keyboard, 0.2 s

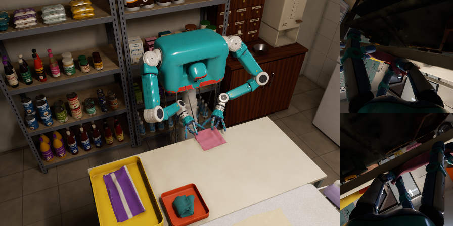R 141 1285 1313, 51 49 -71, 47 -85 -25, 0, tips 0 -7 126, 88 0 116, 0 6 128, -88 0 115. L 260 1286 1359, -35 58 -74, 55 77 34, 0, tips 0 5 125, 87 0 115, 0 -9 126, -88 0 115. Base. Camera 1307, -1 64 76, 100 2 0

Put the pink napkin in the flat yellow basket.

R> d2 r9 s2 i1 e1 x1 index -1 0 1 ring 3 0 2 L> d1 r8 s3 i2 q1 j1 index -3 0 2 ring 3 0 2
